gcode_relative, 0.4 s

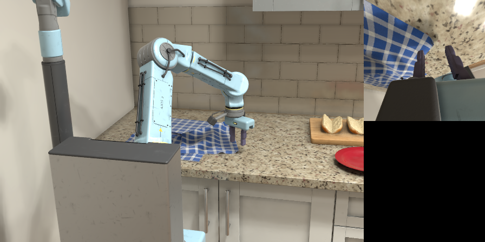R 530 -133 963, 0 1 -100, -54 -84 -1, 38. Base. Camera -974 -385 1541, 91 27 -32, 27 -96 -3

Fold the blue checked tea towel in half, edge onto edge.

G91 G1 X-1.9 Y0.7 Z-26.1 A0.1 B0.0 C0.4 S38.8
